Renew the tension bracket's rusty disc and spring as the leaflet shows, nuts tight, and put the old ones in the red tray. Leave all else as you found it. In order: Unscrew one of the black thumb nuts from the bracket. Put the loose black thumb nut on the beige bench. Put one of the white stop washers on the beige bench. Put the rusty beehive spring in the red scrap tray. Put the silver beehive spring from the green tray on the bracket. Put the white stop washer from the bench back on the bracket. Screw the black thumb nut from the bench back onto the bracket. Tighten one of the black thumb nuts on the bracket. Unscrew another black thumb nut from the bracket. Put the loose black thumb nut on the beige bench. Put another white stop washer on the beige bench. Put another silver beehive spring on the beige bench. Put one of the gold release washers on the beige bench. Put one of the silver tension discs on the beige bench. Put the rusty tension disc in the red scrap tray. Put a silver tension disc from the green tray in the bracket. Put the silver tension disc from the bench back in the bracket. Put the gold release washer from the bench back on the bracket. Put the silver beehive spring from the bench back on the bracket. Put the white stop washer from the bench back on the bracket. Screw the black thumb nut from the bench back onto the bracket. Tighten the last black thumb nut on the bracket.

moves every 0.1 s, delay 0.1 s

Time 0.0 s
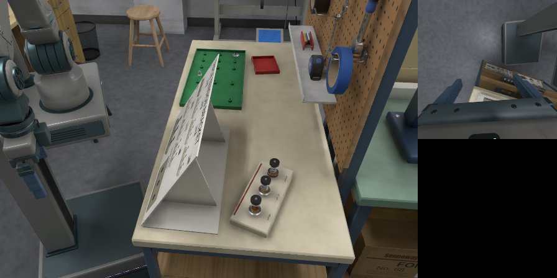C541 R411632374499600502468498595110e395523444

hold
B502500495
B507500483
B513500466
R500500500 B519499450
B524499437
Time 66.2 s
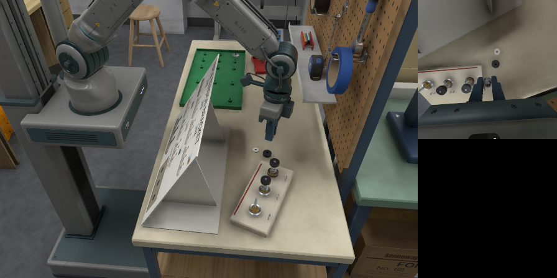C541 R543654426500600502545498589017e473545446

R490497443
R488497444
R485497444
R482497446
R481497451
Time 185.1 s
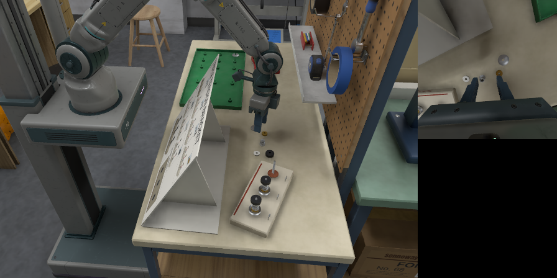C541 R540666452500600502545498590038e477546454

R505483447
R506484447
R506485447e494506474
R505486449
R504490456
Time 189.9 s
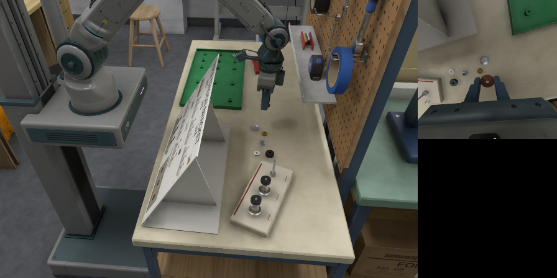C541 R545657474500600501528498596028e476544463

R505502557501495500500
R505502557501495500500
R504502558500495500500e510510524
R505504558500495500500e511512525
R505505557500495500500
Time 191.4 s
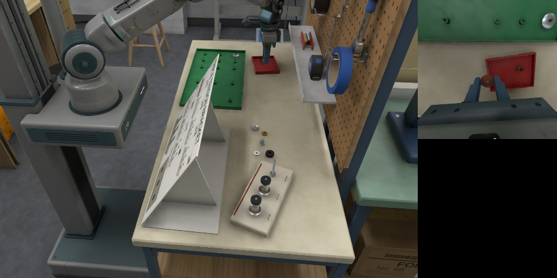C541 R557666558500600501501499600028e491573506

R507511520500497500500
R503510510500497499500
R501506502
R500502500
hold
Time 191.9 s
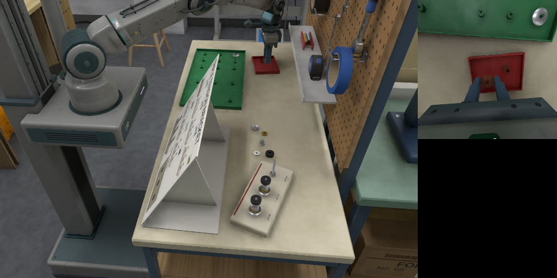C541 R559670565500600502496498600028e492586514

hold
R501506500
R501512500
R501517500
R500517500
R500513500
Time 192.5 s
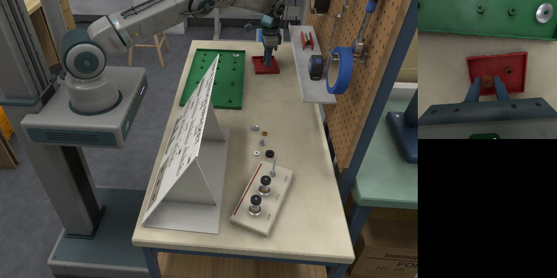C541 R560675566500600502496498600028e493589514

R500509500
hold
hold
R500500499
hold
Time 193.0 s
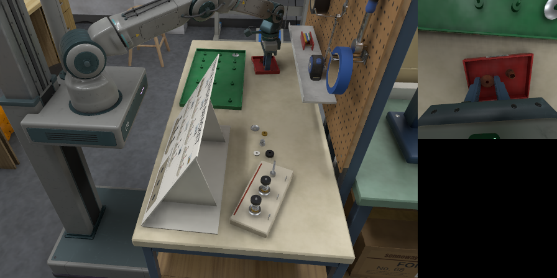C541 R560679566500600502496498600028e493591515

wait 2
R500499500500500500515
R500499500500500500510
hold
R500500500
R500497500
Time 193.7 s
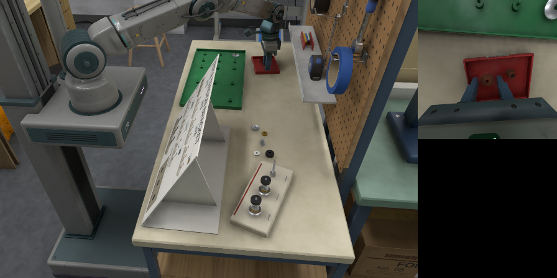C541 R560679566500600502496498600038e493591515

R500491500
R498481501500501500500
R496471503
R488471511500504500500
R476480522500508500500
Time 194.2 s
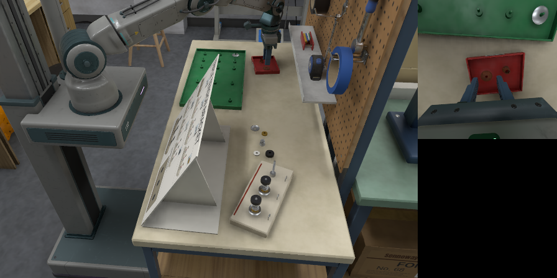C541 R558669567500600502499498600038e491584515

R467492531500512501500e486485513
R462497536500515501500e485488517
R461500536500516500500e484490520
R461499537500516500500
R465502533500516500500
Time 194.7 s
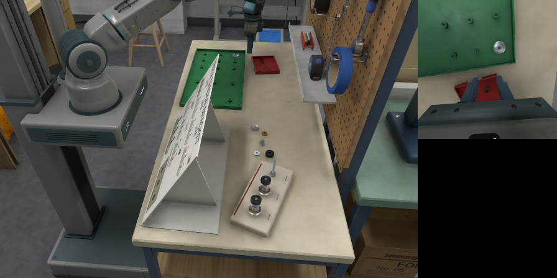C541 R539667585500600502524498597038e483578524

R472505527500516500500
R481507518500514500500
R490509510500510500500
R496508504500506500500
hold
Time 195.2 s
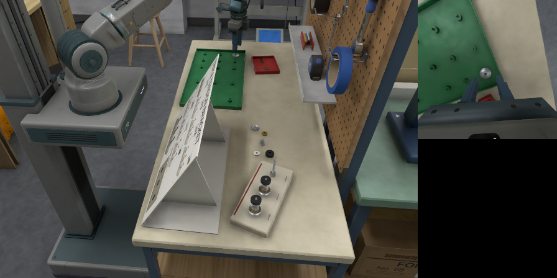C541 R531670594501600501544498590038e478579531

hold
hold
R498505498
R497511496
R497516496
R499517498
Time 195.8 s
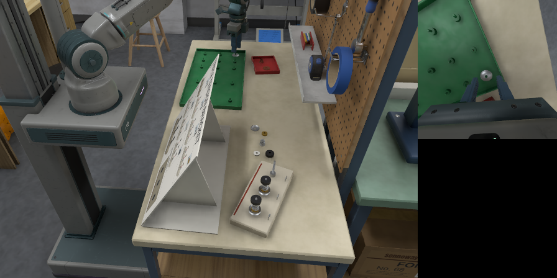C541 R530673593501600501545498589038e478579531

R500515500
R500509500
R500504500
hold
R500500500
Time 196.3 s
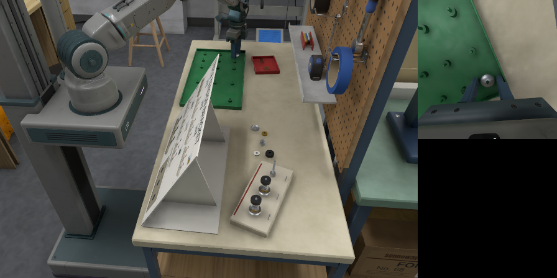C541 R530679593501600501545498589038e479581531

hold
hold
hold
R500500500500500500470
hold
hold
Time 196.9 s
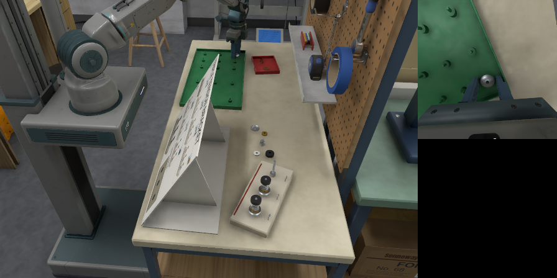C541 R530679593501600501545498589029e479582531

hold
R500497500
R500491499
R500483495
R501476488
R503475475
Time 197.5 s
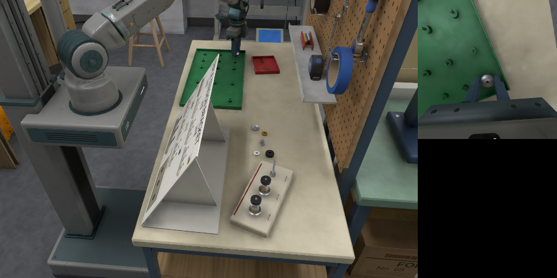C541 R530674592501600502545498590028e478576529

R505480458
R506486447
R506489442
R506490442
R507490442e502475462
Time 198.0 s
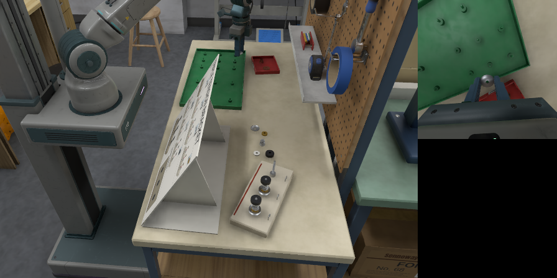C541 R532666571501600502545498589028e479562517

R507490442
R507491442
R506491443
R506490442
R506490442
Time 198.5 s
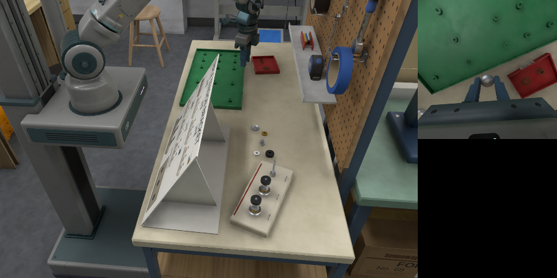C541 R535661541501600502545498590028e478550498

R506491442
R506492442
R506494441
R506495441
R506497442
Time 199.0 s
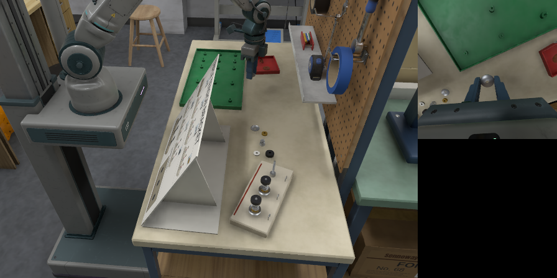C541 R538657511501600502544498590028e475543482

R506497442
R505498442e498498468
R505497441
R505496441
R505496441
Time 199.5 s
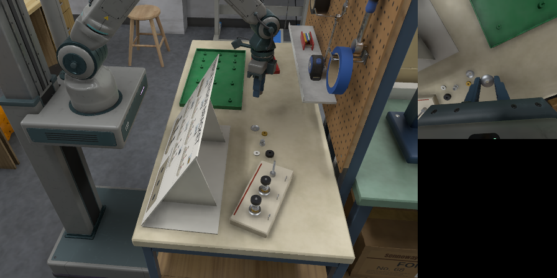C541 R541655478501600502545498590028e473541463

R504496441
R503496441
R503496442
R503497442
R502498441
